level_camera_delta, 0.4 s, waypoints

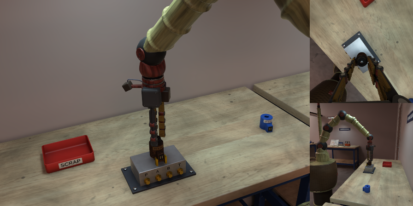R -26 570 875, 0 100 0, 22 1 98, 43. Camera 720, -2 46 89, 100 5 0

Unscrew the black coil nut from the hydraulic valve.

R500500501500547500475
